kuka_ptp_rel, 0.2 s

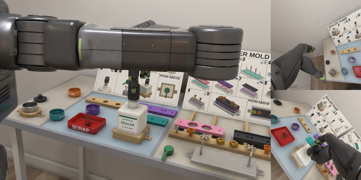R joints 78 101 -82 128 71 -52 31, 356 -408 185, 0 0 -100, 100 6 0, 32, tips 16 24 124, 24 70 125, 6 71 125, -10 43 56, -22 42 51. L joints 104 -8 -50 68 46 -115 56, 497 -80 472, 0 0 -100, -100 0 0, 96, tips 15 12 123, 21 -106 124, 4 -106 125, -13 -107 122, -28 -104 102. Torso joints 314. Camera -523 -413 516, 93 0 -36, 2 -100 5

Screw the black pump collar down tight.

R: PTP_REL {A1 -0.49, A2 -2.33, A3 0.66, A4 3.27, A5 -9.71, A6 -8.87, A7 20.55}
R: GRIP(17.2)
